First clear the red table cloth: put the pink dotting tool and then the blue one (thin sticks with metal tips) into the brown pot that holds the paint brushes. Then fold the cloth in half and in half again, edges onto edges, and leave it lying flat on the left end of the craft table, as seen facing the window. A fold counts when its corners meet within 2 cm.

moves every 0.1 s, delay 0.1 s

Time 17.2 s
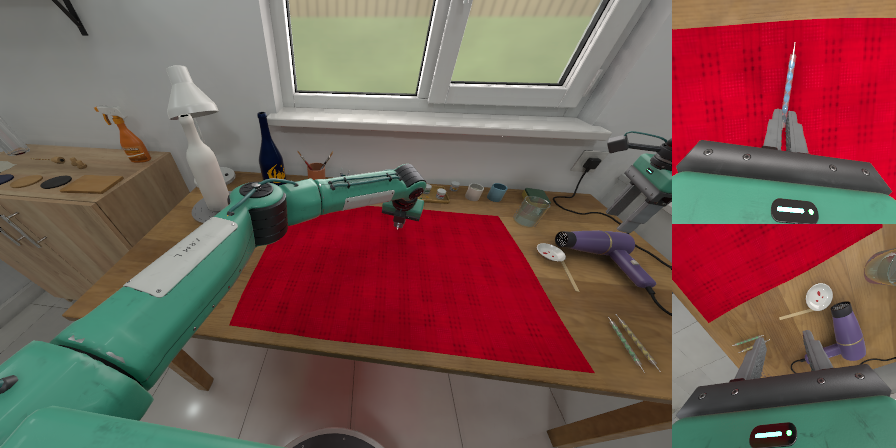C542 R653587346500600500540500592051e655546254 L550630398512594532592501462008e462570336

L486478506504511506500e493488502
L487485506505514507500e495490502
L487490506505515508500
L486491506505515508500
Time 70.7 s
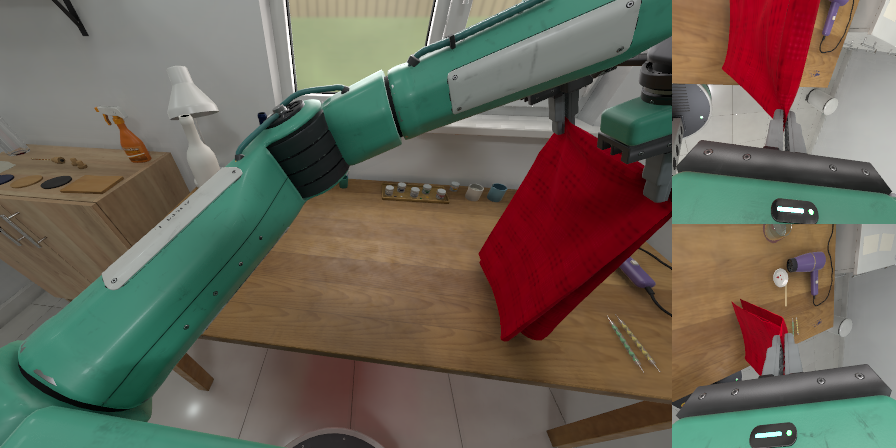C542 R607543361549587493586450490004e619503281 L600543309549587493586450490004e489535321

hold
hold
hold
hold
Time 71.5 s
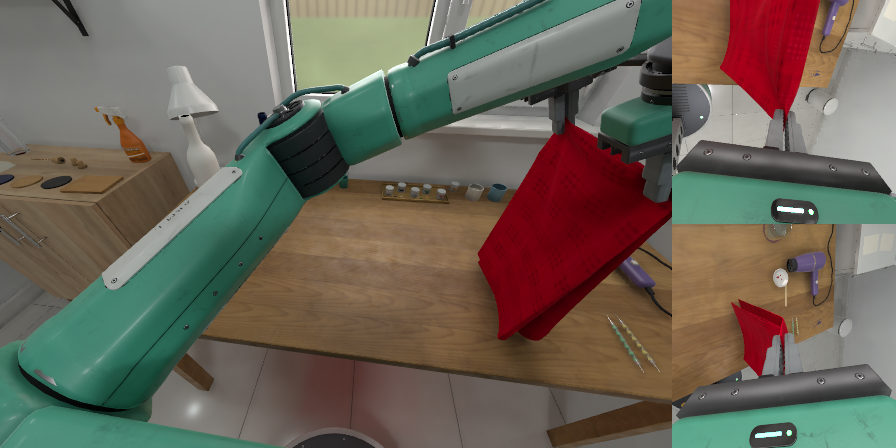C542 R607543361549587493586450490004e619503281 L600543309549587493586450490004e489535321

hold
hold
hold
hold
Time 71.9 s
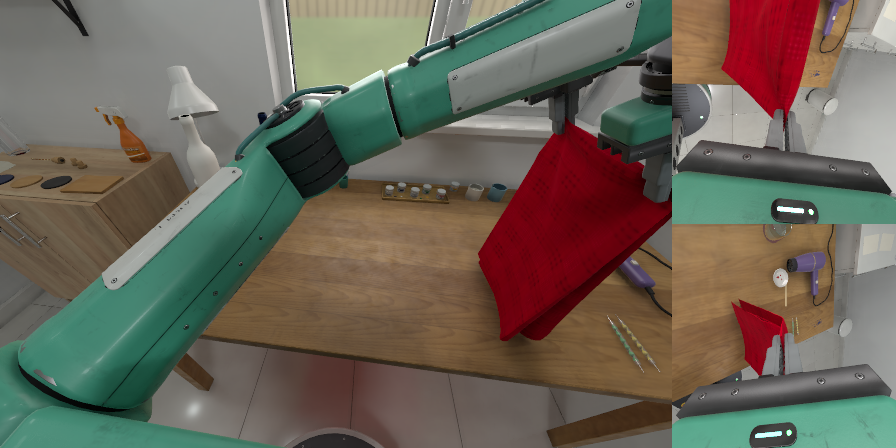C542 R607543361549587493586450490004e619503281 L600543309549587493586450490004e489535321

hold
hold
hold
R497499499 L497500499
R486503501 L486504500
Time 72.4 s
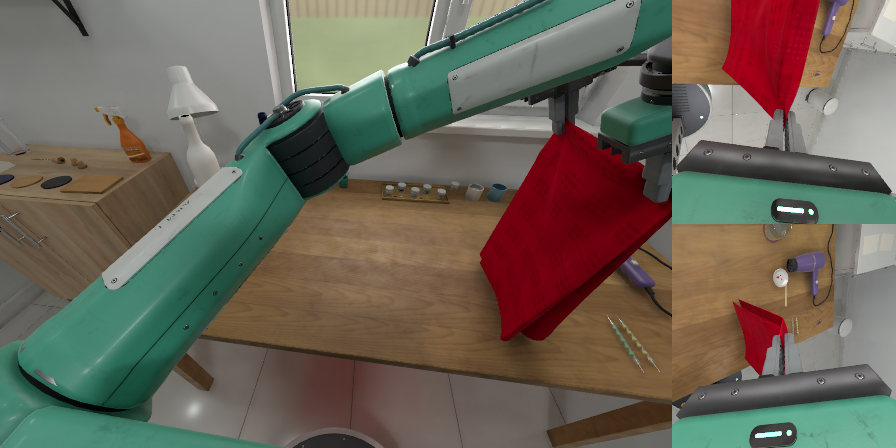C542 R607543361549587493586450490004e619503281 L599543309549587493586450490004e489535321

R473508503 L473508502
R461513505 L461512506
R454516506e478501519 L454516506
R452518505e475502520 L451518506
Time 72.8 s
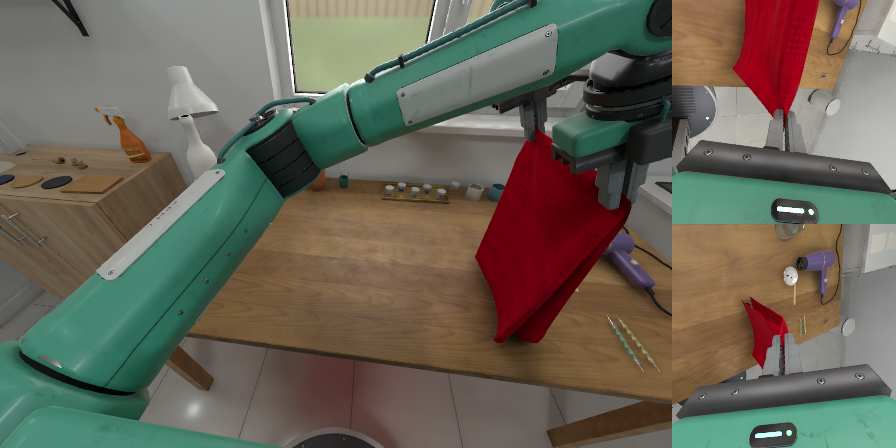C542 R594548364550586493586450490004e614504286 L587548311550587493586450490004e479539328

R452518505e474505521 L452519505e456519518
R453519505e473506522 L453519505e456519515
R453520505e471507523 L453519505e455521513
R453521505e470509522 L453521505e455523510
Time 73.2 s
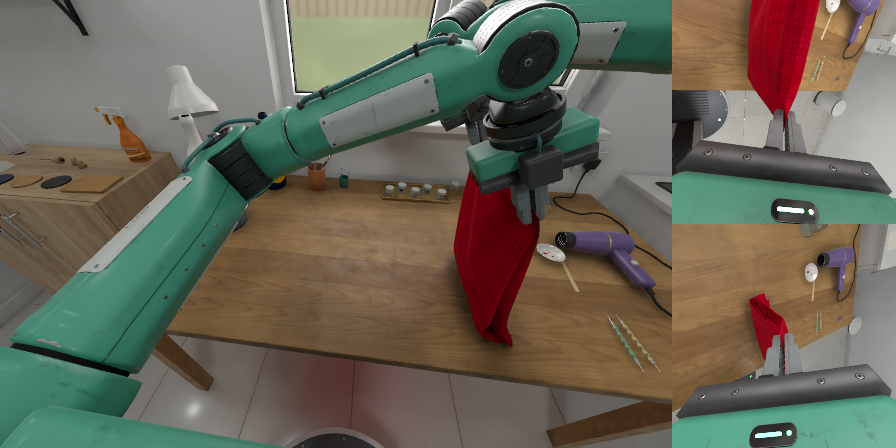C542 R574557366550586493586450490004e603505295 L566557314550587493586450490004e460548336

R454522505e469512521 L454523505e455524507
R455524505e469514521 L455524505
R457526505e468515521 L456526506
R459528505e468516519 L458528505
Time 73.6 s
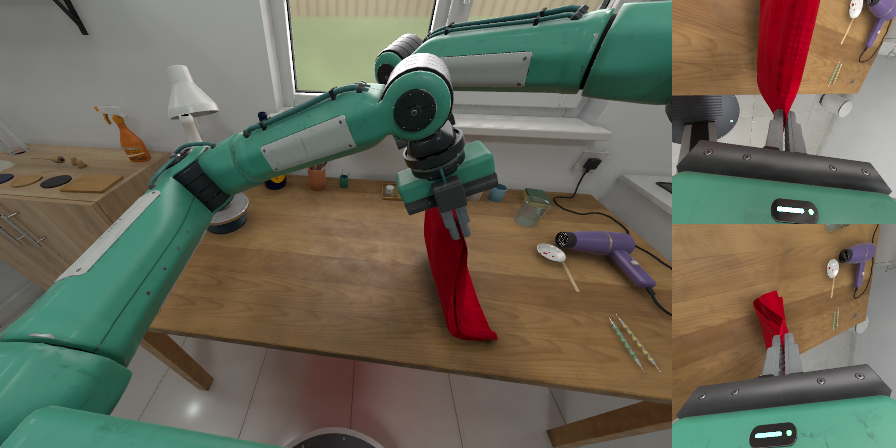C542 R551569370550586492586450490004e587510306 L544569317550587493586450490004e435560340

R459530505e468519518 L460530504
R460531504e467521518 L460531505
R462531504e467522516 L461532505
R463533504e466525515 L462533504
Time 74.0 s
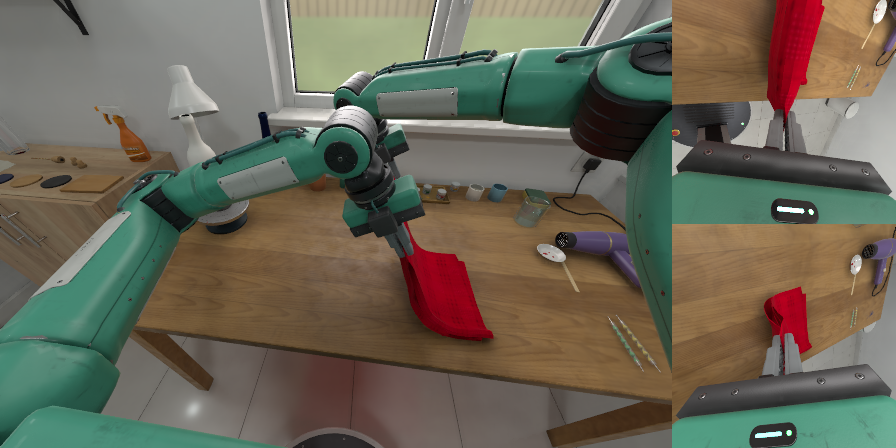C542 R536581372550586492586450490004e576516311 L528582320550587493586450490004e420569338

R463535504e466528514 L463535504
R465537504501500503500e471528512 L465537504500500503500
R467539504501500506500e478527509 L467539504500500505500
R470541503501500507500 L470540503501500506500
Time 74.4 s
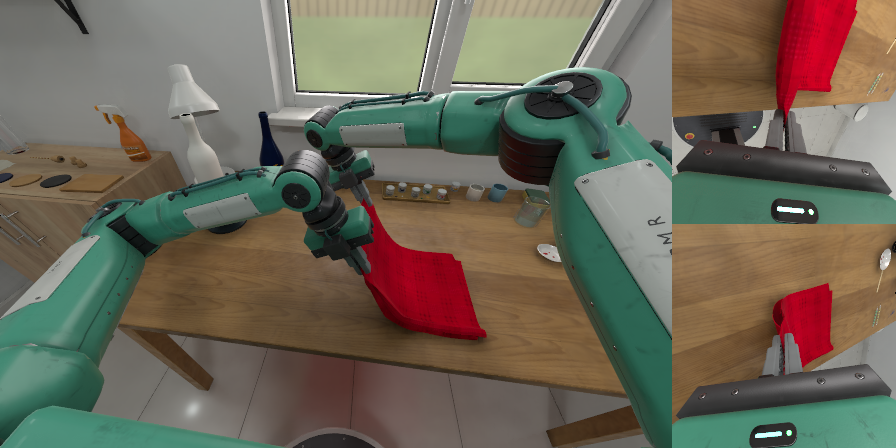C542 R520597374547588493587452490004e563527317 L512598322547588493587452490004e401579331

R471541503502500507500 L471542503501500507500
R471542503502500507500 L471542503501500507500
R471541503501500506500e478531504 L471541503501500507500
R475534502501499504500 L475534503501500505500
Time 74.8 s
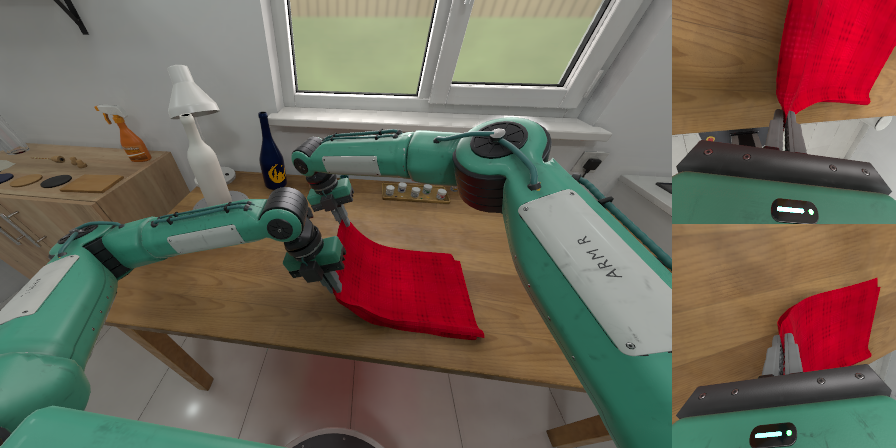C542 R504619377538592494592462489004e552543321 L497620324537593495592462489004e386588321

R479528501 L478528502
R481525502501500501500 L480525502
R481522502 L481523502
R484517501e482526497 L485518502
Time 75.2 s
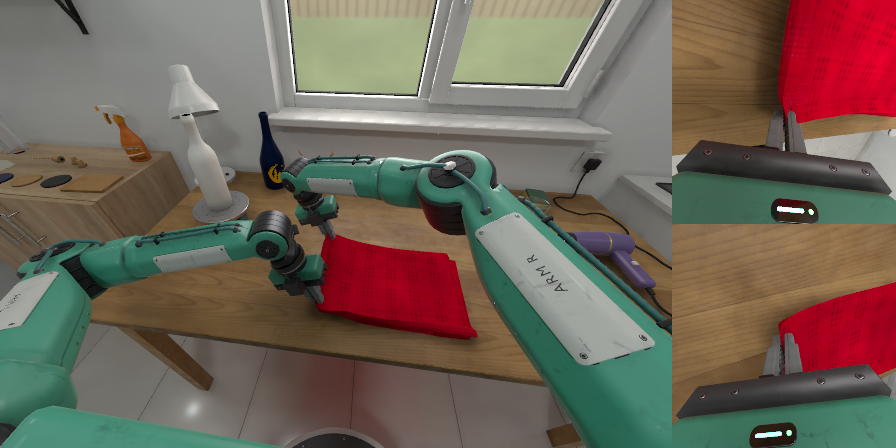C542 R495631378536593495592463489004e542554321 L487632326536593495593464489004e377591313

R489512500 L490512500
R496506500 L495506500
R499501499
R501498499500500501500
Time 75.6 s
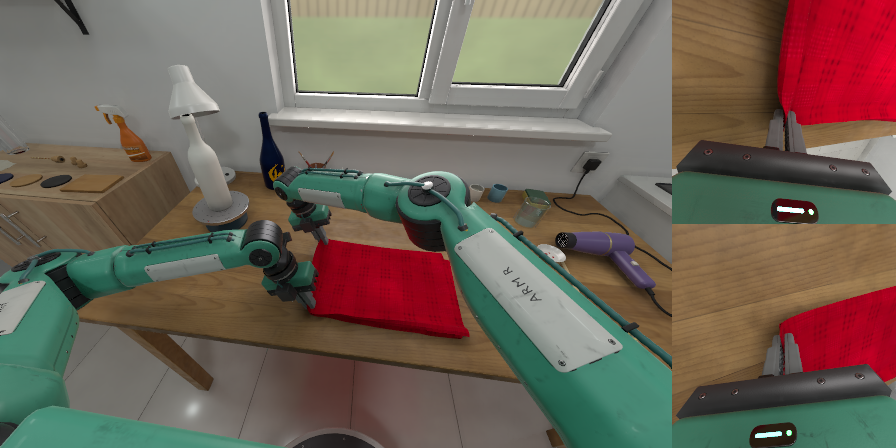C542 R492635379536593495592463489004e539559320 L484636326536593495593464489004e375592310

L501499499
hold
hold
R502499498 L501499499
L503499499
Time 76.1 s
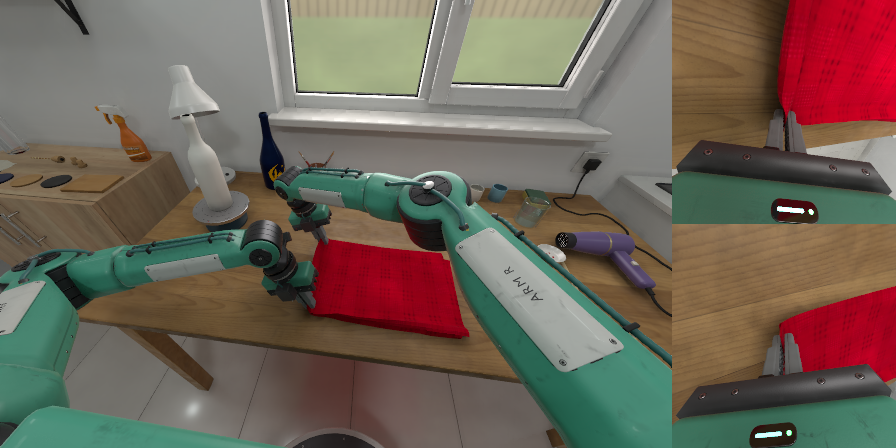C542 R492635379536593495593464489004e539559321 L484636326536593495593464489004e375592310

R502499499
hold
hold
R501499499500500500518 L500499499500500500518
hold
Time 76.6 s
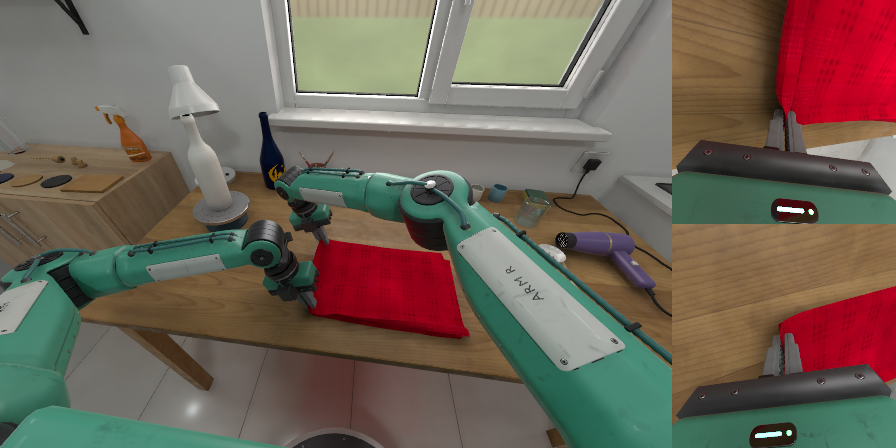C542 R493635379536593495593464489004e539559321 L485636326536593495593464489004e375593311

L501499499
hold
R500498498
R497492501501500504500 L497495500501502500500
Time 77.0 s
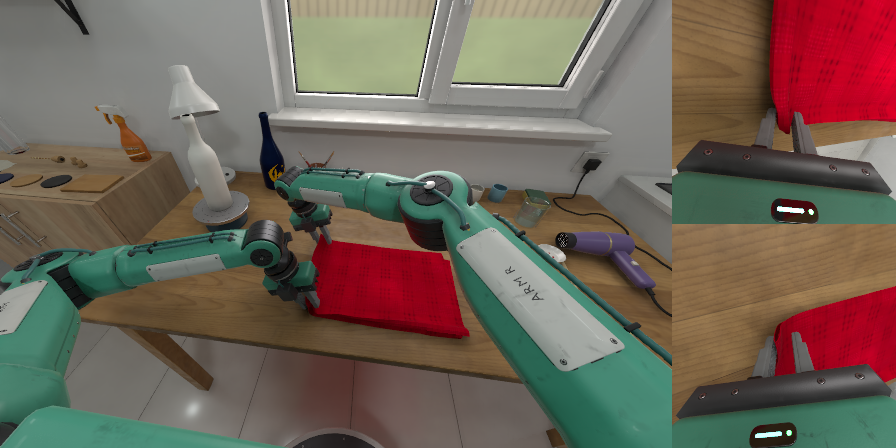C542 R492635379536593495593464489022e539559321 L485636326536593495593464489022e375593310

R492484504502500509504 L492490501502505500503
R493477505502500513500 L488485501504507499500
R495472504502500516500 L486481502504508498500
R504470502502500518500 L488478504505510498500
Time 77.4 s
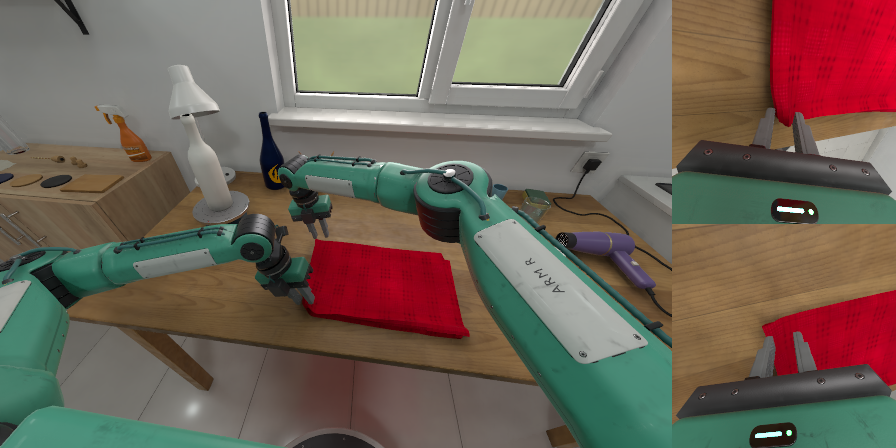C542 R489626381518598498598482488026e548554322 L480629327537593496590463479025e370588307

R513472499502500518500e551483502 L493476505505510498500
R521476497502498515500 L498474507505510498500
R526482494501494511497 L503473509505511498500e501487506
R531491491501488507500 L508477511505511498500
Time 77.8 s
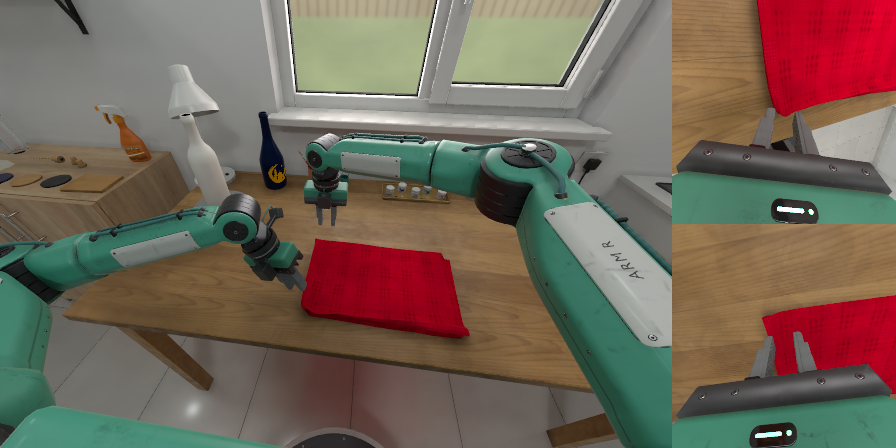C542 R496616381498600501600503491026e566547322 L478620330539592497585462463025e368584307

R535498490500484502500 L513482513506511498497
R537501490500483500500 L519489515506510498500
R537502490500482499500e531500493 L523496516505510498500
R537503489500482499500e530500492 L525500517505511498500
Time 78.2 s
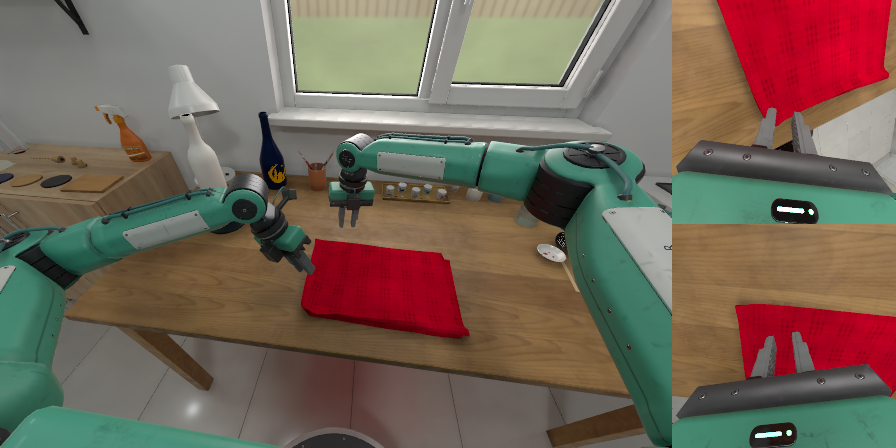C542 R513616376494600500598506519023e588546319 L485613337542591498575464445022e375582314

R537502489500482499496e530501491 L525501517506511498500
R538502489501482499500 L526501517506510497500
R538502490501482499500 L526501517506510497497
R537503490500482499500 L526501517506511498500
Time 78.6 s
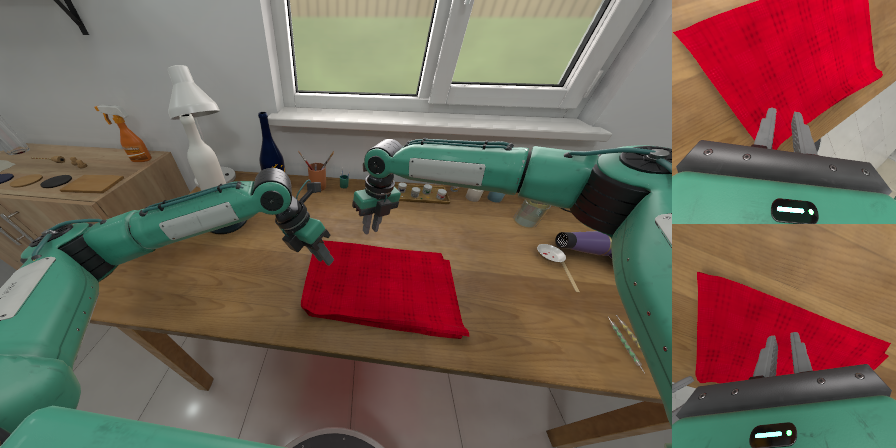C542 R529617372495600500589504545019e603547314 L497614346545589498563466430019e385585321

R537503490500482499500e527502487 L526501517506511498500
R537503489500482499500 L526502517506510498500
R537502489500483499497 L526503516506510497500
R537502490500483499500 L526504515506511497500
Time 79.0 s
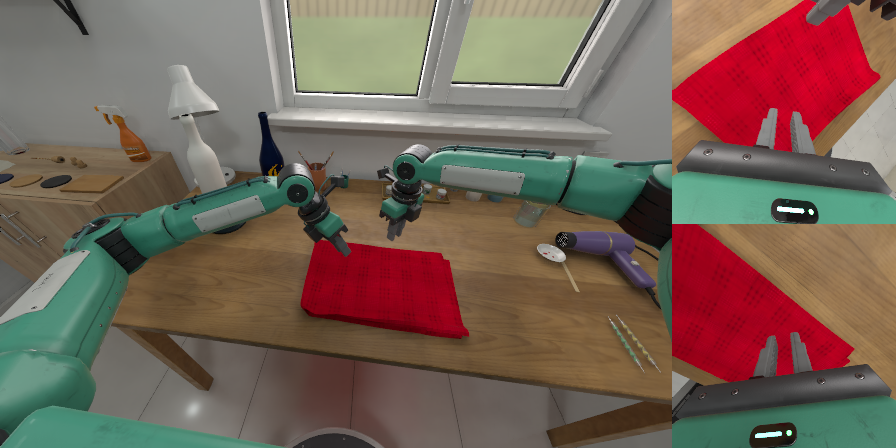C542 R543619368497600499575503566018e612547309 L507615353547588498551471419019e393586325

R536502490501482499500e524503484 L526504514506510498497
R536503490501482499500e523501483 L526505514505510498500
R536504490500483499500 L526505514505510497500
R535506491500483499500 L526506513506510497500
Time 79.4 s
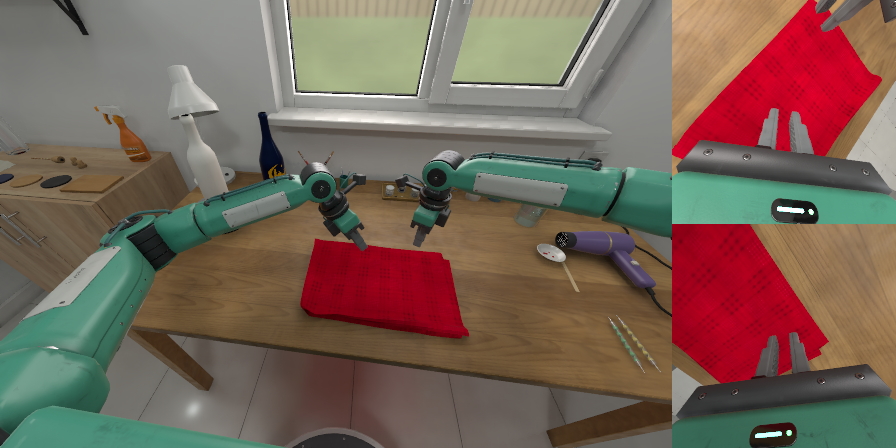C542 R559620364498600500555501584016e624548301 L518618360550586497536476410016e404588330

R534509492501482499497 L526507513506511498500
R533512493501482499500 L526508512506511498500
R532514493500482499500e515508486 L526508512506510497500
R527513494500484499500e512506488 L526508512506510497500
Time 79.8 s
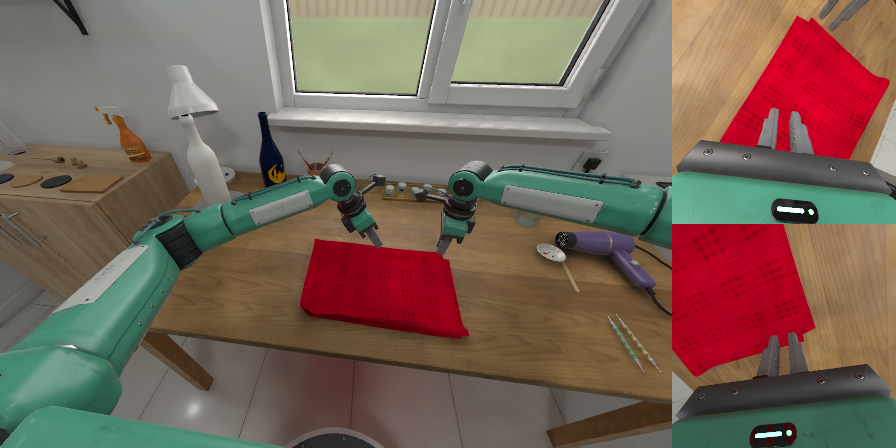C542 R574625361499600500530500595013e634552292 L530621366552585495520483403016e415590333

R521512496501488499500e508506492 L526508511506510497497
R511508498501493500500e503504497 L526509511506510498500
R503502498500498500500 L526509511506511498500
L525508511506511497500
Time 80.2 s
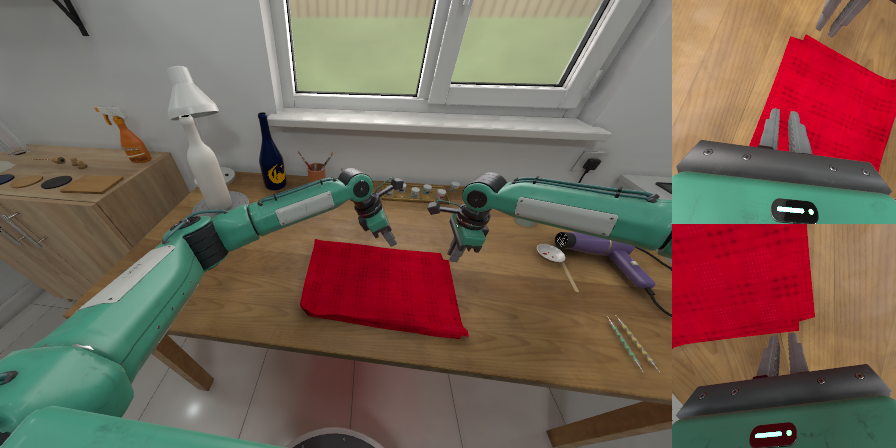C542 R582630359500600500514500599013e638554288 L542626371554584494503491400013e427592334

R499498499 L525508511506510497500
L522507509505508498500
L518506507504507498500
L510503504
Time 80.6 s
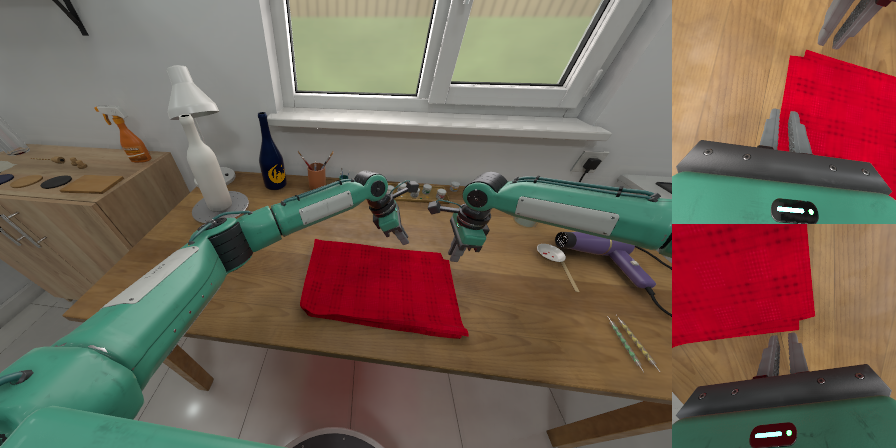C542 R582630359500600500515500599013e638554288 L553630376556582492488498401013e440593335

L502500501501501500500
hold
hold
hold
hold
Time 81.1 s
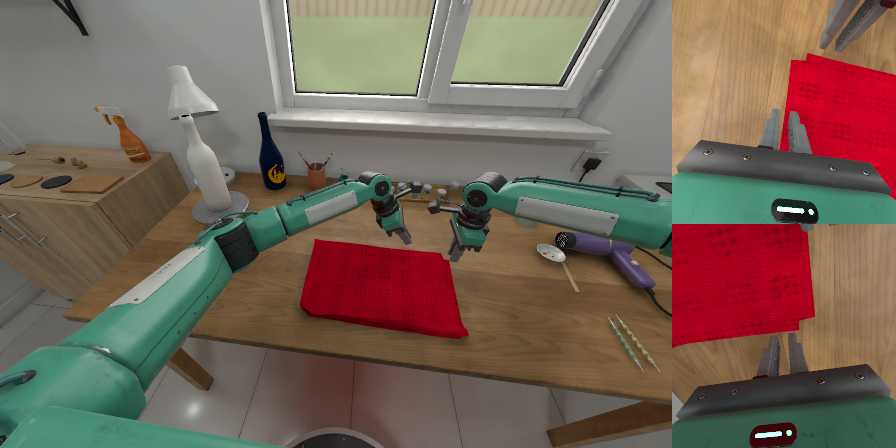C542 R582630359500600500515500599013e638554288 L554630377556582492486500401013e443593334

R498499500
L498499499
hold
L498499499
R499499499
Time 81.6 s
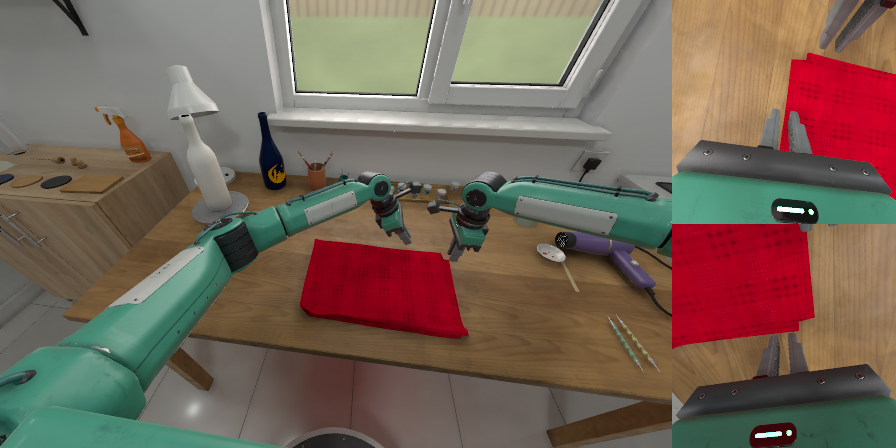C542 R582630359500600500515500599013e638554288 L554630377556582492486500401013e443593334

hold
R500503499 L501502499
R504512500 L507509500e510501499
R507519501 L510516500
R506519501 L507516500
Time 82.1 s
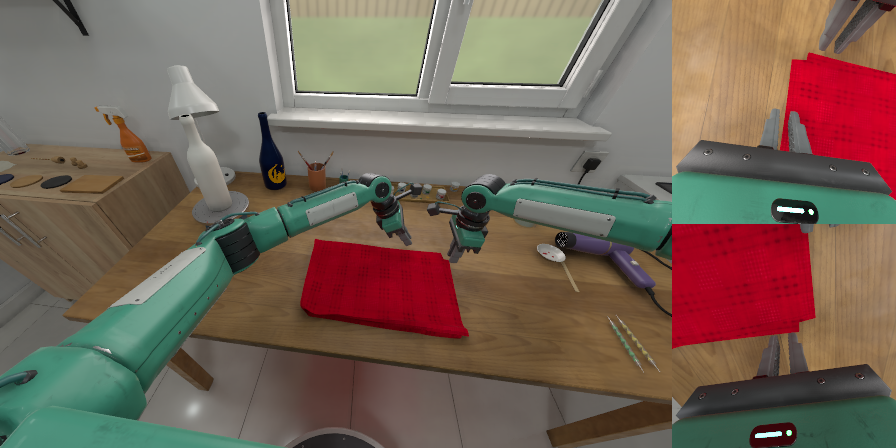C542 R583633359500600500515500599013e638555288 L556632377556582492486500401013e445593334

R503515500 L503513499
R500508499 L500508499
R498504499 L499504499
R499501499500500500497
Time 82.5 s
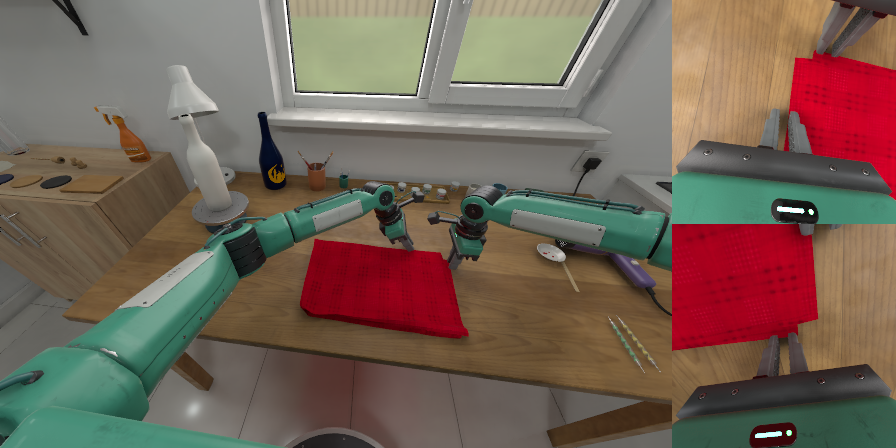C542 R585640360500600500515500599013e638558288 L558638377556582492486500401013e447596333

R499501499 L499503499500500500500
hold
hold
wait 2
R498501502
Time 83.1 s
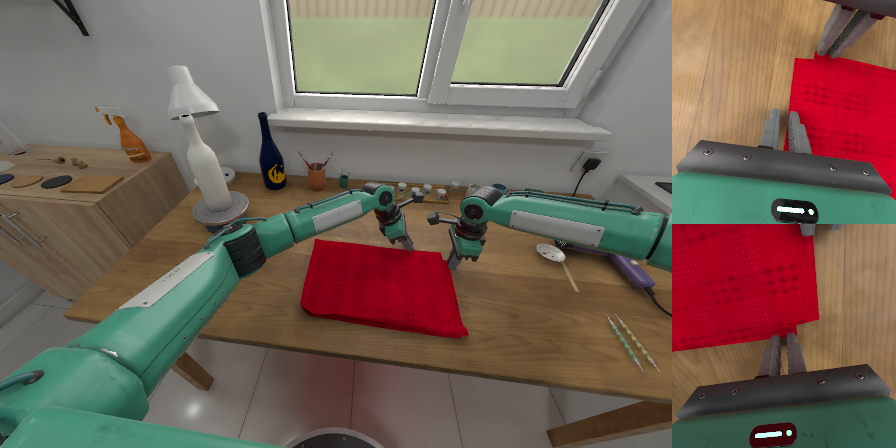C542 R585640360500600500515500599010e638559289 L558638378557582492486500401013e447596333

R497502504
R497502506
R496502507
R496502508
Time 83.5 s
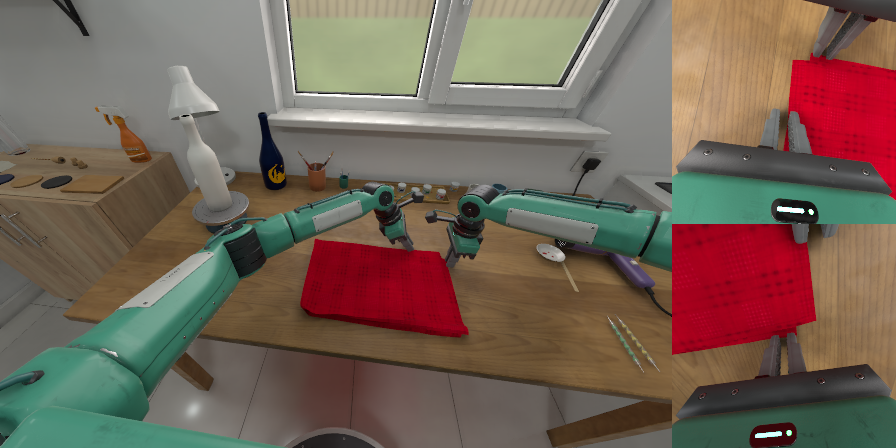C542 R584640363500600500515500599010e636559291 L558638378557582492486500401013e447596334

R496502508
R496502508
R497502506
R498502503
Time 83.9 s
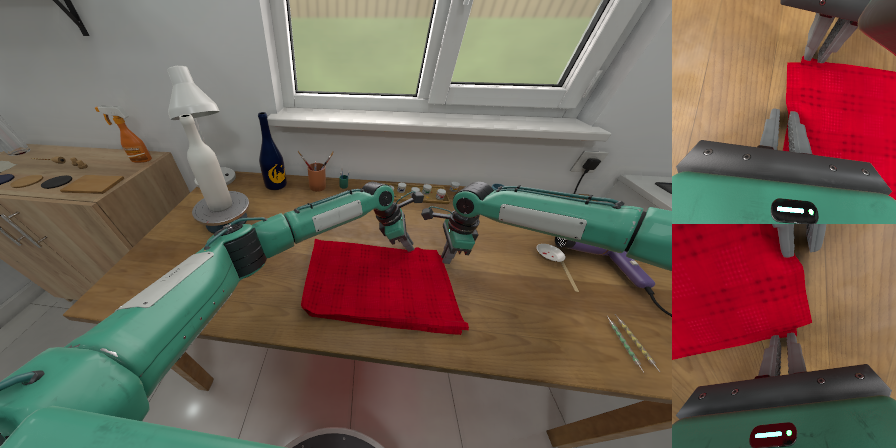C542 R582640366500600500515500599010e634560293 L558638378557582492486500401013e447596334

hold
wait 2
L498490498500500501500
L498478493500500503503
L502475478501500504503
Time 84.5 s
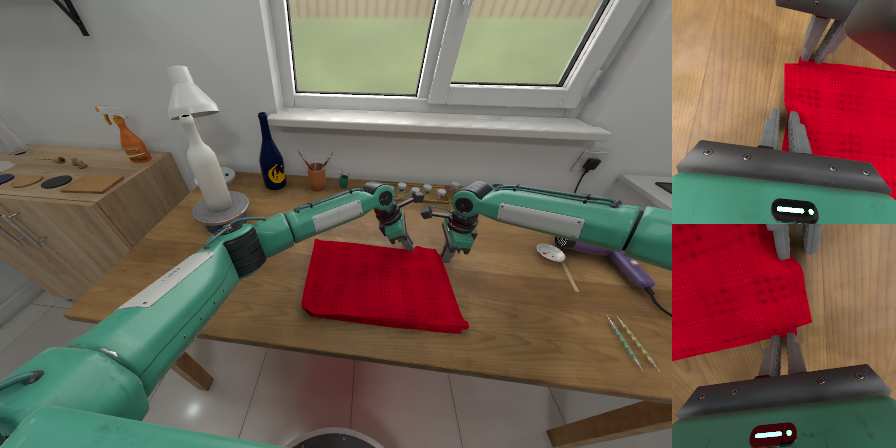C542 R582640366500600500515500599010e634560293 L558637377556582492486500401013e447595334

L506480461501500504494e495489504
L509489453501500504500e497493502
L511494450501500504500e503496501
L511498448500501504500
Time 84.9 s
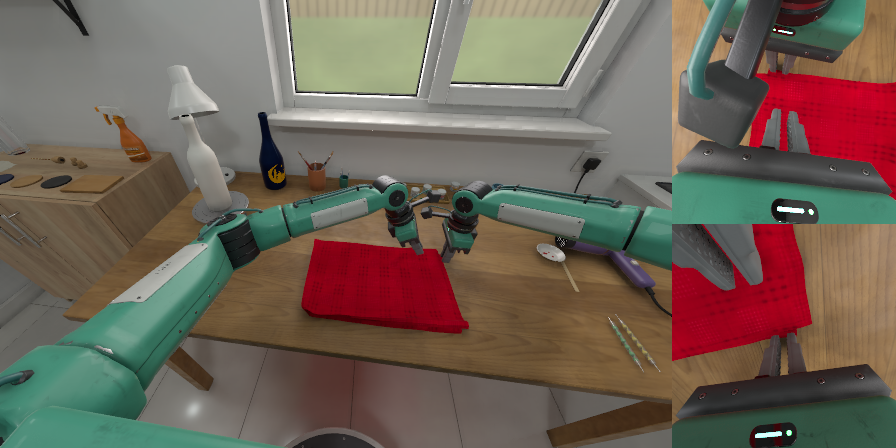C542 R582640366500600500515500599010e634560293 L561629360551586493486501401010e445590335

L511498448500501504500
L512497448500500503500
L511497450500500503497
L510500451500500504500
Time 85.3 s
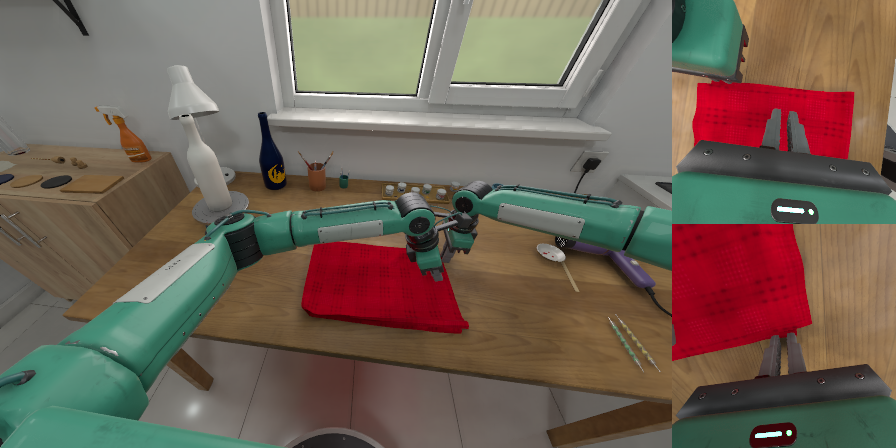C542 R582640366500600500515500599010e634560293 L566628340546588494486500401010e449590335

L508505455500500504500e517498498
L505512469e511504497
L501518483
L498516489500501500500
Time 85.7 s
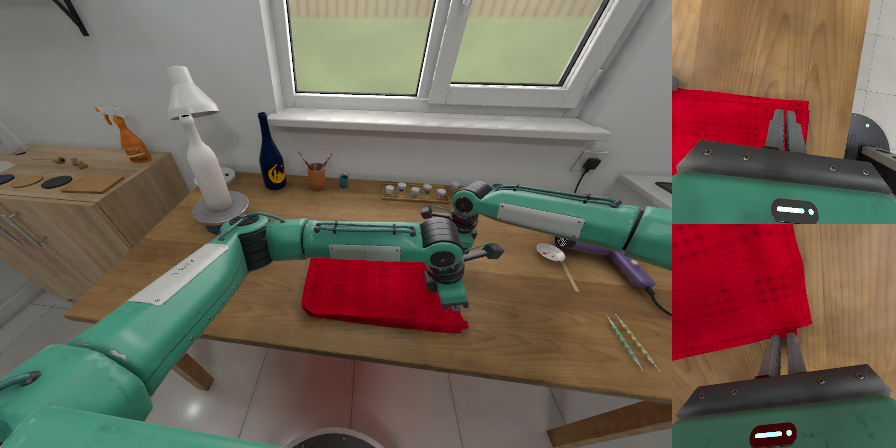C542 R582640366500600500515500599010e634560293 L570631321542591494486500401004e455591334

L497510489
L498504489
L498501489
L498500490
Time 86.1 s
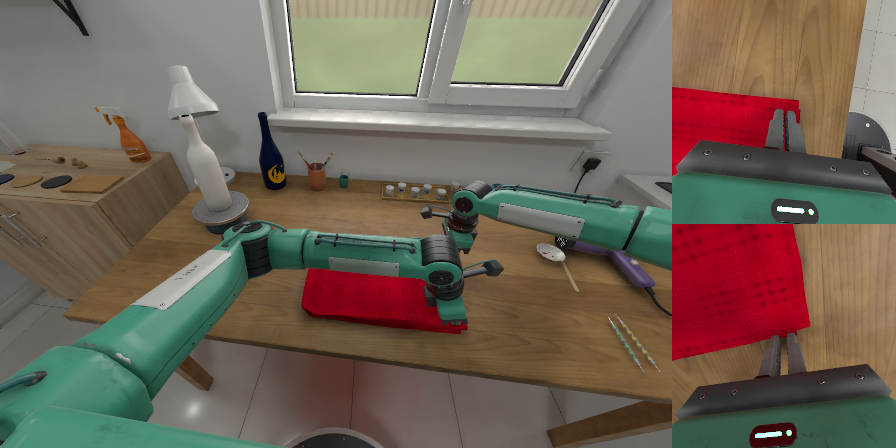C542 R582640366500600500515500599010e634560293 L569636317542591494485500401004e455594333

L498499493
hold
hold
L499500499
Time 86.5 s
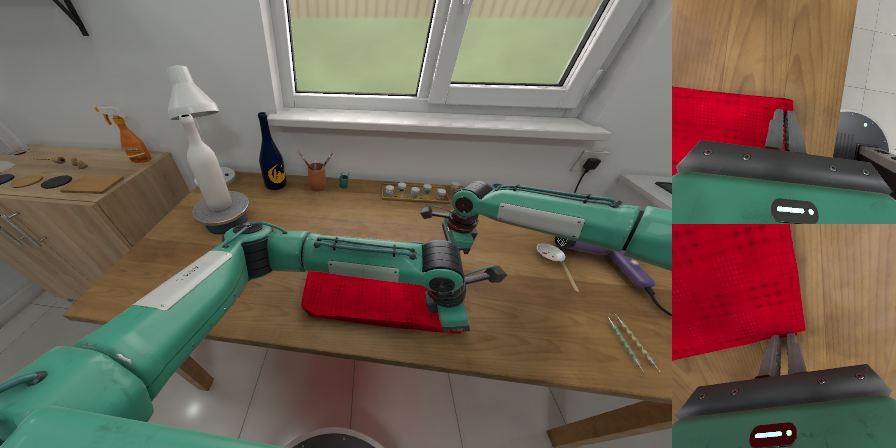C542 R582640366500600500515500599010e634560293 L569636313542591494485500401004e455594333

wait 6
L499500497
L499500495
L499500494
L498499495
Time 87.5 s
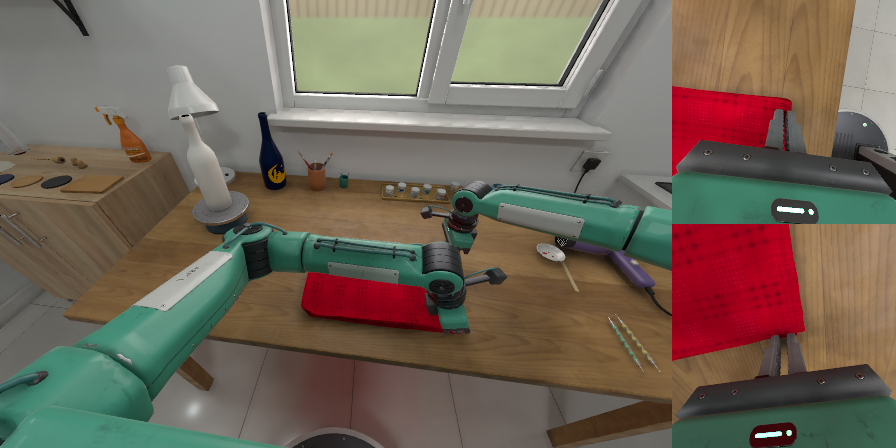C542 R582640366500600500515500599010e634560293 L569636312542591494485500401004e455595333

L498493497
L497485500500499500500
L490475505500497501500
L481470510500495502505
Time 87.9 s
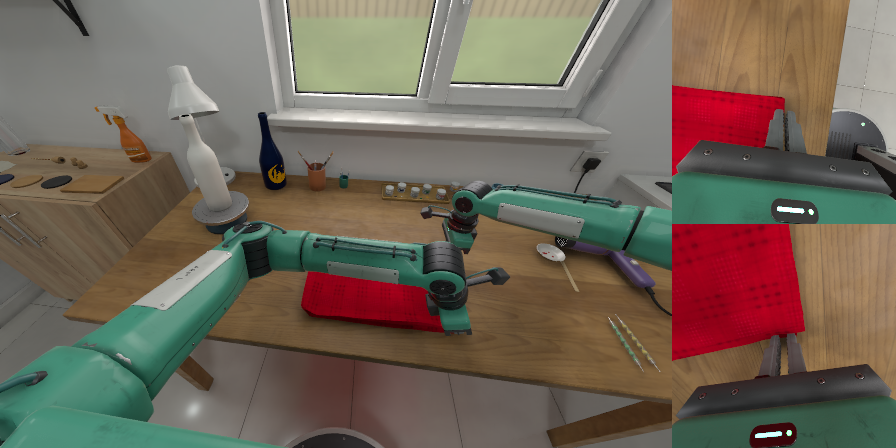C542 R582640366500600500515500599010e634560293 L568633311542591494486500401004e455594333

L470478517500491503500
L462489523499488504504e469490506
L459495525499487504500e465490505
L460496524499487504503
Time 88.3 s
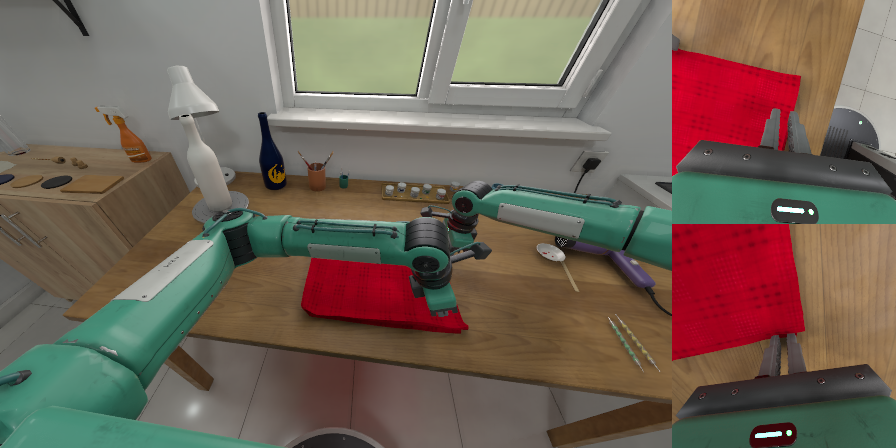C542 R582640366500600500515500599010e634560293 L556624319538593499499499400012e445588336

L459496524500487505500
L459496524500487505503
L458496524499486505500
L460497524499487505500
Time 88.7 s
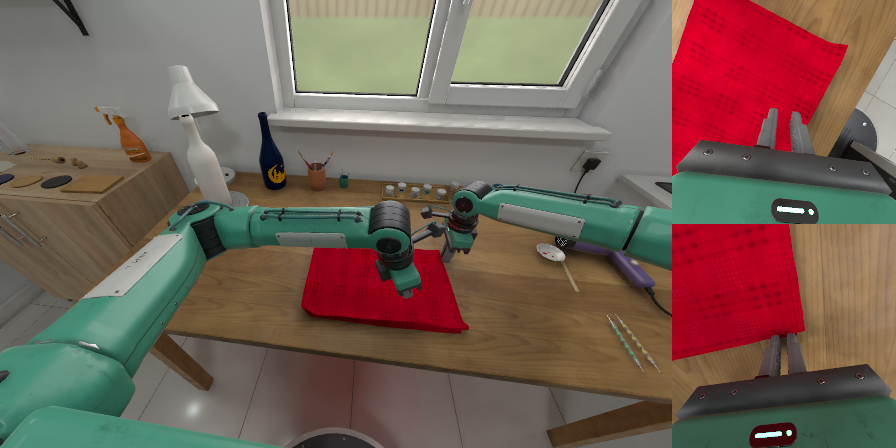C542 R582640366500600500515500599010e634560293 L538623330532595505519499402018e430584337

L466497520500489504500
L474497515500492503500
L486498508500495502500
L495499502500498501503
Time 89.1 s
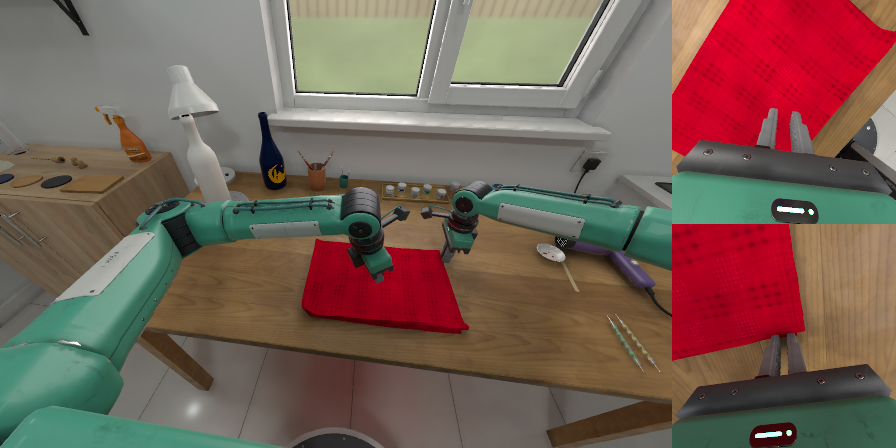C542 R582640366500600500515500599010e634560293 L523621338525596509536500407018e418582336

hold
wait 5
L500500500
hold
hold
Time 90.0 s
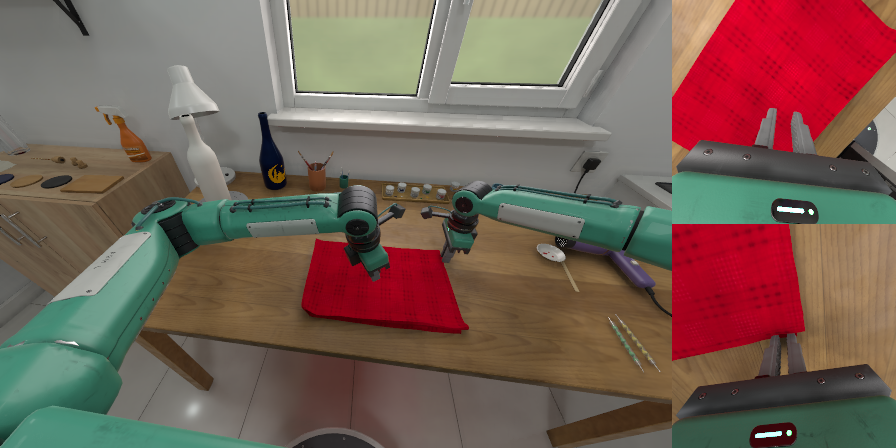C542 R582640366500600500515500599010e634560293 L522621339524597510537500407021e418582336

hold
R500497500
R501491499500500500508e499494501
R506482496
R512475493501500500512
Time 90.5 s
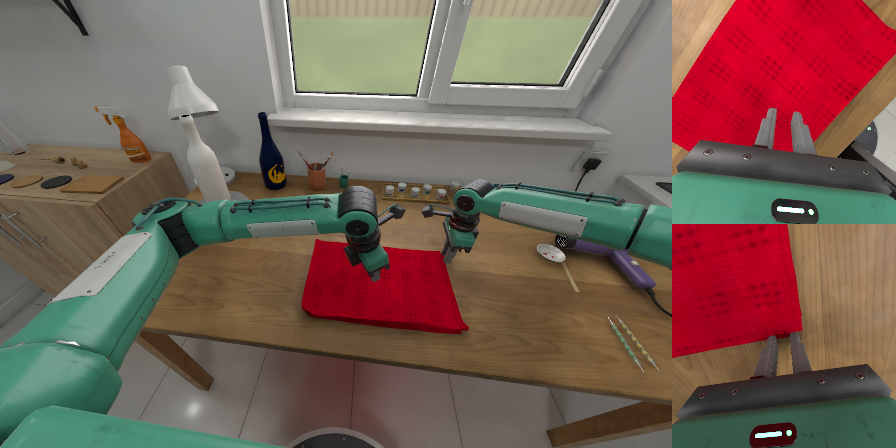C542 R583637365500600500515500599018e635558291 L522622339524597510537500407021e418582335

R517476490
R518479489
R512488493
hold
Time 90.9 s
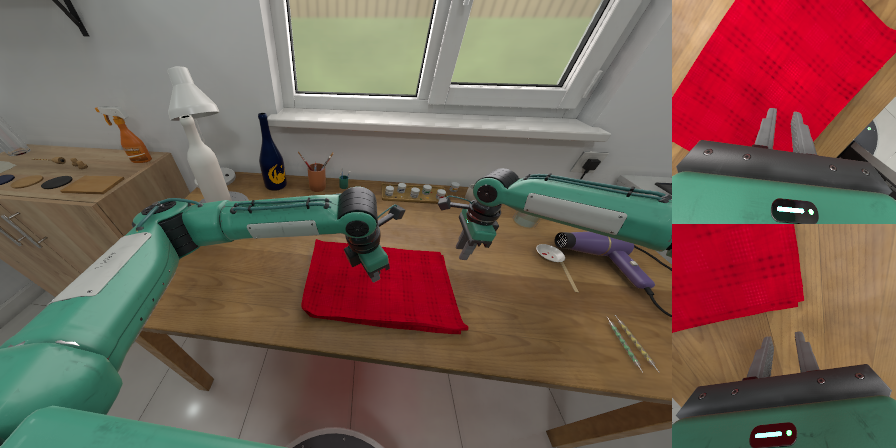C542 R590629362499600501515499599030e640555286 L522622339524597510537500407021e417582336

hold
hold
R497500500499497503500
R494501500498494506504
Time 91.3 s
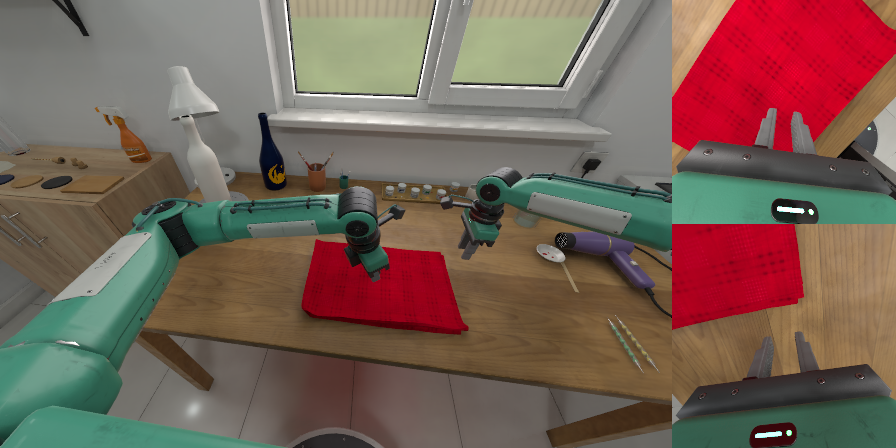C542 R590629362498600500513501599030e640555285 L522622339524597510537500407021e418582335

R492501501497491509500
R491501502497489512505
R491502502496489513500
R491501502496489512500
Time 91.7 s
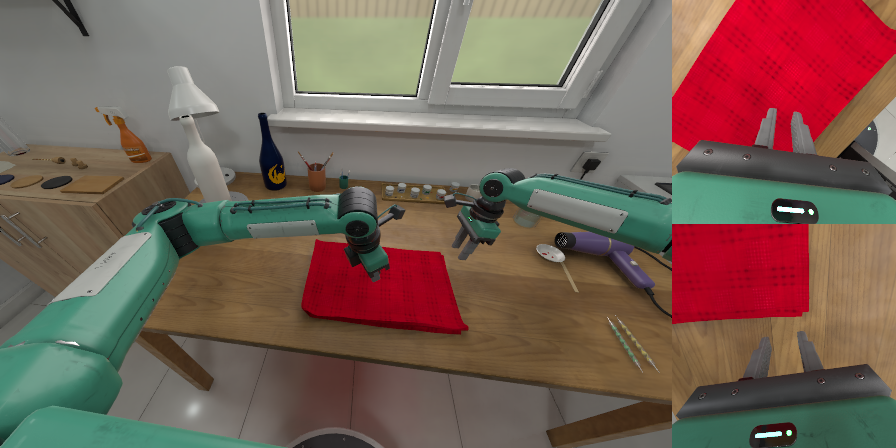C542 R587629363484598494499506600036e640558286 L522622339524597510537500407021e417582335

R490501502497489512500e494509508
R490501501497489513504e493509509
R492501501496489512500
R492501501496489512500
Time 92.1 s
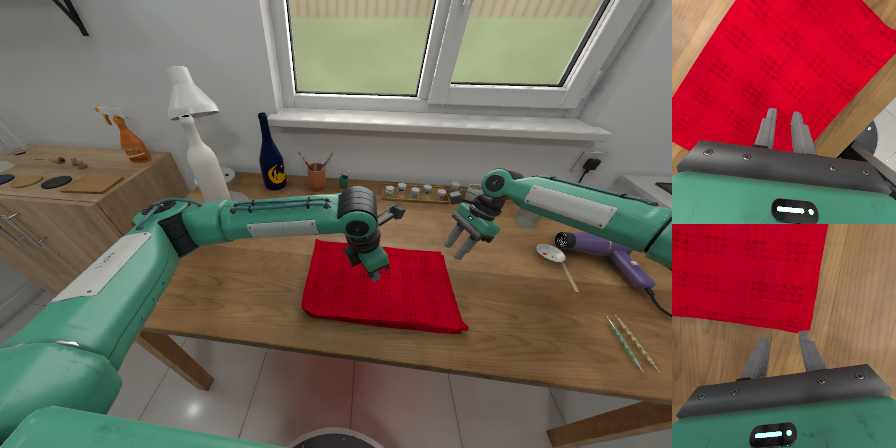C542 R583630364467593484480510598040e638562288 L522622339524597510537500407021e417582336

R491500501497489513500
R491500500497489513504
R491500500496489512500
R492501501496489512500
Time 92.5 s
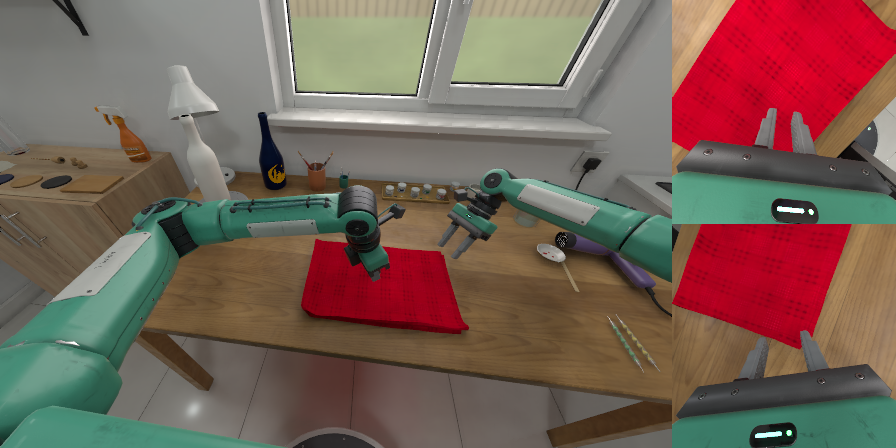C542 R579631365452583470459509591044e633569293 L522622339524597510537500407021e417582336

R492501501496489512500
R492500501496489512505
R492500500497489512500
R493499500497489512500
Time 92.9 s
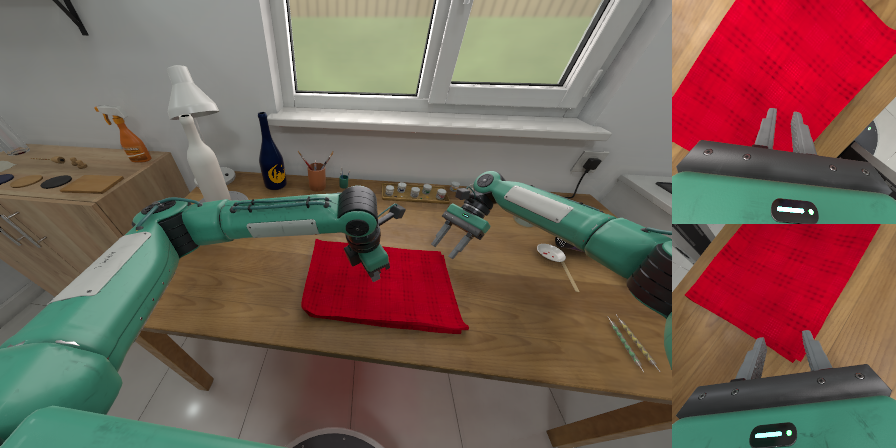C542 R576631365444570457443504582049e626575299 L522622339524597510537500407021e418582335

R494500500497490510500
R495500500497493508500
R497500499499496504500
R498499499500499501500
